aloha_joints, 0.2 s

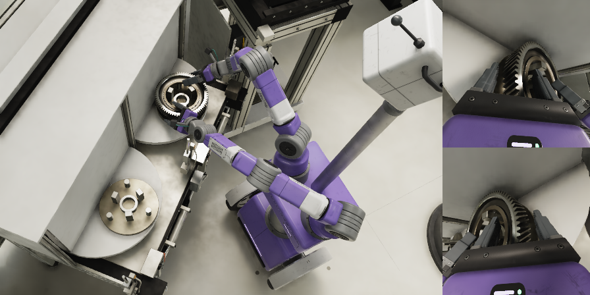R joints 57 27 -37 109 105 61 73, 226 -670 780, 76 -36 -54, -63 -59 -50, 71. L joints -50 92 23 47 112 -4 71, 361 -543 778, 23 -86 -46, -66 -49 57, 71. Torso joints 55. Camera 725 246 2221, -30 -35 -89, -88 45 12
[-0.879, 1.603, 0.397, 0.818, 1.954, -0.061, 1.231, 0.76, 0.991, 0.470, -0.649, 1.907, 1.828, 1.063, 1.269, 0.75, 0.055]

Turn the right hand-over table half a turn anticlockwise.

[-0.943, 1.467, 0.202, 0.972, 2.010, 0.028, 1.369, 0.76, 0.994, 0.444, -0.660, 1.891, 1.788, 1.061, 1.311, 0.75, 0.055]
